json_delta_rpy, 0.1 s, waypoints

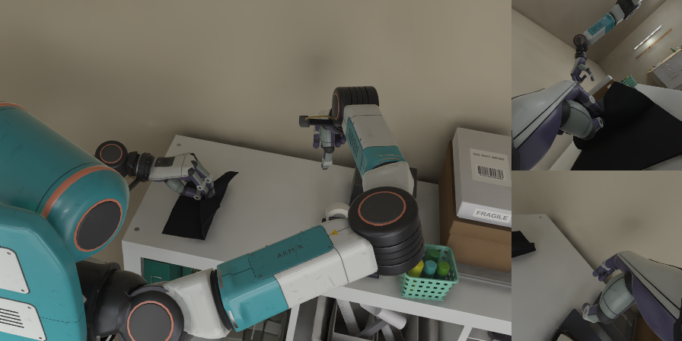R 576 -373 173, 0 0 -100, 97 26 0, 54, tips 15 13 122, 24 82 123, 6 82 123, -9 32 78, -18 32 71. L 515 -143 46, 6 -75 -66, -6 66 -75, 0, tips 14 -42 121, 24 -53 120, 6 -53 122, -8 -29 64, -17 -31 57. Camera -514 -384 1004, 76 10 -64, 20 -98 8

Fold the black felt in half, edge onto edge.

{"right": {"position": {"x": -0.1, "y": 0.6, "z": -0.4}, "thumb": {"thumb_x": -0.4, "thumb_y": 0.2, "thumb_z": 0.5}, "index": {"index_x": -0.1, "index_y": -0.1, "index_z": 0.0}, "middle": {"middle_x": 0.0, "middle_y": 0.1, "middle_z": 0.0}, "ring": {"ring_x": 0.0, "ring_y": 0.1, "ring_z": -1.0}, "little": {"little_x": 0.4, "little_y": -0.1, "little_z": -0.2}}, "left": {"position": {"x": 0.2, "y": 4.8, "z": -3.9}, "rotation": {"roll": 0.0, "pitch": 0.0, "yaw": 0.6}, "thumb": {"thumb_x": 8.0, "thumb_y": -41.3, "thumb_z": -29.9}, "index": {"index_x": -6.0, "index_y": 22.1, "index_z": -11.9}, "middle": {"middle_x": -1.9, "middle_y": 21.8, "middle_z": -14.2}, "ring": {"ring_x": -0.2, "ring_y": -0.3, "ring_z": -1.2}, "little": {"little_x": 0.6, "little_y": 0.2, "little_z": 1.1}}}
